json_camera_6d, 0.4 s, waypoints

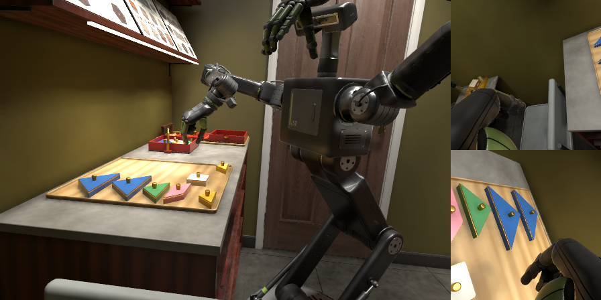R -116 -32 1002, -15 88 44, -91 5 -41, 13, tips 15 27 124, 15 66 126, 6 43 75, -10 40 66, -21 39 60. L 138 -208 600, -4 98 22, 93 -4 38, 96, tips 15 12 123, 21 -106 124, 4 -106 125, -13 -107 122, -28 -104 102. Base. Camera 1196, 4 -98 -22
{"right": {"position": [-0.116, -0.032, 1.002], "rotation": [0.385, 0.463, -0.798, -0.911, 0.054, -0.408], "gripper": 0.013, "thumb": [0.015, 0.027, 0.124], "index": [0.015, 0.066, 0.126], "middle": [0.006, 0.043, 0.075], "ring": [-0.010, 0.040, 0.066], "little": [-0.021, 0.039, 0.060]}, "left": {"position": [0.138, -0.208, 0.600], "rotation": [-0.377, -0.217, 0.901, 0.925, -0.044, 0.377], "gripper": 0.096, "thumb": [0.015, 0.012, 0.123], "index": [0.021, -0.106, 0.124], "middle": [0.004, -0.106, 0.125], "ring": [-0.013, -0.107, 0.122], "little": [-0.028, -0.104, 0.102]}, "base": [0.000, 0.000, 0.000]}

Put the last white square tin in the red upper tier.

{"right": {"position": [-0.092, 0.049, 0.981], "rotation": [0.356, 0.459, -0.814, -0.925, 0.047, -0.378], "gripper": 0.013, "thumb": [0.015, 0.027, 0.124], "index": [0.015, 0.067, 0.126], "middle": [0.006, 0.043, 0.075], "ring": [-0.010, 0.040, 0.066], "little": [-0.021, 0.039, 0.060]}, "left": {"position": [0.138, -0.208, 0.600], "rotation": [-0.377, -0.216, 0.901, 0.925, -0.044, 0.377], "gripper": 0.096, "thumb": [0.015, 0.012, 0.123], "index": [0.021, -0.106, 0.124], "middle": [0.004, -0.106, 0.125], "ring": [-0.013, -0.107, 0.122], "little": [-0.028, -0.104, 0.102]}, "base": [0.000, 0.000, 0.000]}
